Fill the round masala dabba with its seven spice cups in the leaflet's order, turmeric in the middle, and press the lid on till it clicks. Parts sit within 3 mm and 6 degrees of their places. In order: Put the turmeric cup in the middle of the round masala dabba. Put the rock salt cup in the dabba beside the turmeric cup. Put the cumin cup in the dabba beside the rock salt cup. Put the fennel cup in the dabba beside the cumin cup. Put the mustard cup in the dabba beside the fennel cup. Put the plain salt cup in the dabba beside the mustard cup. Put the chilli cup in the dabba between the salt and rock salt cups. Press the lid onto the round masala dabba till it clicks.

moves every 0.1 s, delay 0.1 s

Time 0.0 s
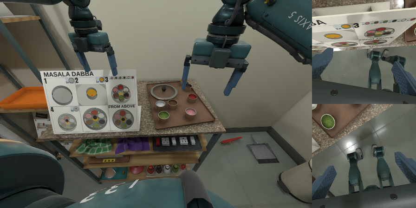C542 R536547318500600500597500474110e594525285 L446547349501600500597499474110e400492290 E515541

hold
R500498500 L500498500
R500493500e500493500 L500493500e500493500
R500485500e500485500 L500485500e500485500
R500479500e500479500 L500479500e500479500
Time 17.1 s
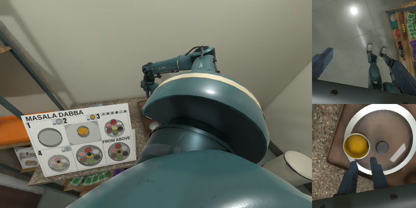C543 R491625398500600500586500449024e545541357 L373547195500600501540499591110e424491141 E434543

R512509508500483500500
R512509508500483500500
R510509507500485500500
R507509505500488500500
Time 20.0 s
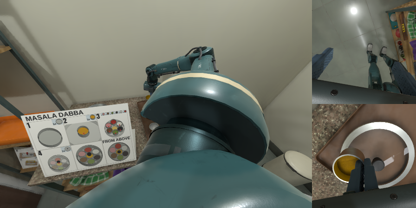C543 R491626400501600500597499476004e543542357 L373547195500600501540499591110e424491141 E434543

R450494477500511500500
R448498477500512500500
R449499477500512501500e468505507
R449500477500512501500e466505505
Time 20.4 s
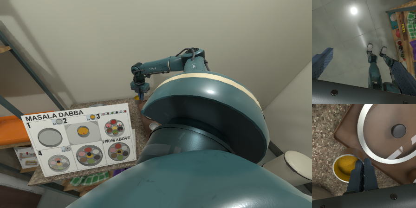C543 R470623391501600500592499460004e531545360 L373547195500600501540499591110e424491141 E434543

R450500477500511501500e463506504
R454502479500511500500e463505502
R460501482500509500500
R473501488500506500500
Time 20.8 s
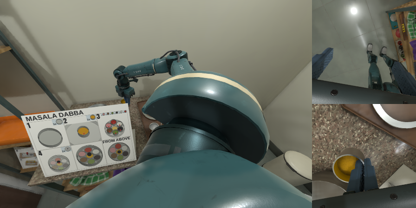C543 R450624382501600500584499445004e516547361 L373547195500600501540499591110e424492141 E434543

R486501494500504501500
R495500498
R499500499
hold
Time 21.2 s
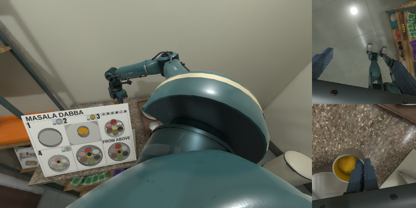C543 R444624379500600500581500441004e513547361 L373547195500600501540499591110e424491141 E434543

hold
B501501500
B506504500
B516511500
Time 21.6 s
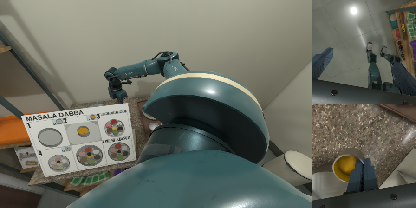C543 R444624379500600500581500441004e512547361 L373546195500600501540499591110e423491140 E434543

B528519500
R497500499500500499500 B537526500
B543531500
B544532500
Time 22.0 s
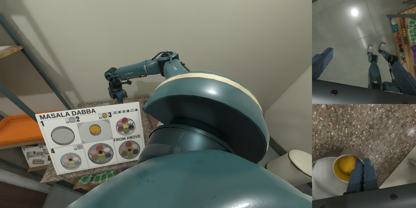C543 R444624379500600500581500441004e513547361 L373547195500600501540499591110e424491140 E434543

B542530500
B537526500
B529520500
B518513499
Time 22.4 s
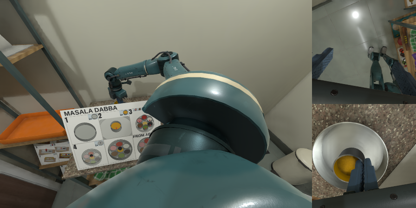C543 R444624379501600500581499441004e513547361 L373547195500600501540499591110e425491141 E434543

hold
hold
hold
hold
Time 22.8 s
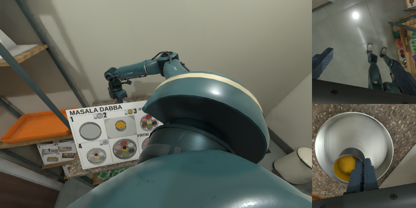C543 R444624379500600500581500441004e512547361 L373546195500600501540499591110e423492140 E434543

hold
hold
hold
hold
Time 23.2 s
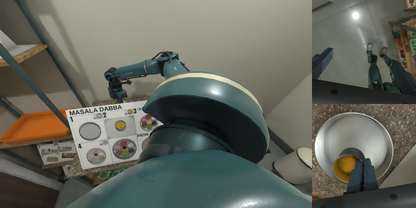C543 R444624379500600500581500441004e513547361 L373547195500600501540499591110e424492141 E434543

R500501499
R499502499
R500506499
R500511499500500501500
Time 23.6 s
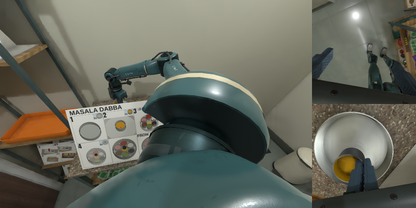C543 R444625379501600500581499441004e512548361 L373547195500600501540499591110e424491141 E434543

R500518500
R500522500
R500523500
R500522500501500500500
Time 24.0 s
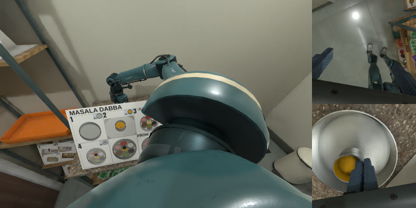C543 R444634379500600500581500441004e511551360 L373547195500600501540499591110e424491141 E434543

R500519500
R500514500
R500508501
R500504500
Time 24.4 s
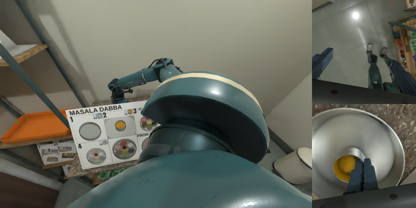C543 R444640379500600500581500441004e509554359 L373547195500600501540499591110e424492141 E434543

hold
hold
hold
R500500500500500500514
R500500500500500500510
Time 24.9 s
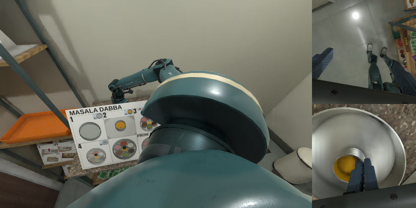C543 R444641379500600500581500441006e509554359 L373547195500600501540499591110e424492141 E434543

hold
hold
R500498500
R500495500
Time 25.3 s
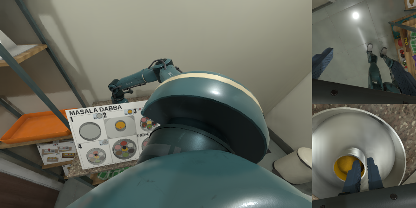C543 R444640379500600500581500441014e509554359 L373547195500600501540499591110e424492141 E434543

R501488500
R503480500500501500500
R511475501500504500510
R524477503499508500500
